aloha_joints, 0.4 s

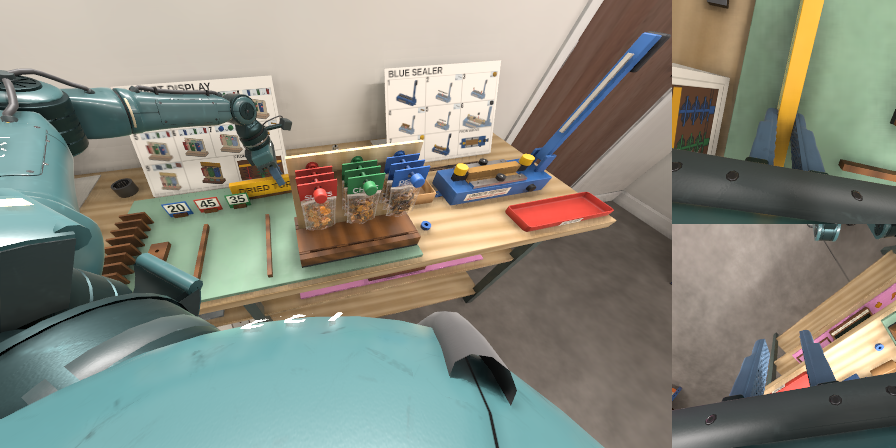R joints 130 70 -96 108 -66 115 32, 357 -346 332, 0 0 -100, -18 98 0, 34. L joints 102 65 -118 82 107 -61 -39, 514 406 65, 17 -20 -97, -77 -64 0, 15. Torso joints 352. Base. Head 25 49. Camera 100 33 477, 59 27 -76, 42 -91 0
[1.782, 1.135, -2.068, 1.437, 1.874, -1.071, -0.677, 0.14, 2.272, 1.225, -1.684, 1.885, -1.153, 2.004, 0.557, 0.31, 0.352, 0.000, 0.000, 0.000, 0.434, 0.858]

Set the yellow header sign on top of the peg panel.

[1.927, 1.096, -2.013, 1.564, 1.838, -1.234, -0.518, 0.00, 2.271, 1.225, -1.684, 1.886, -1.153, 2.003, 0.557, 0.31, 0.352, 0.000, 0.000, 0.000, 0.436, 0.856]
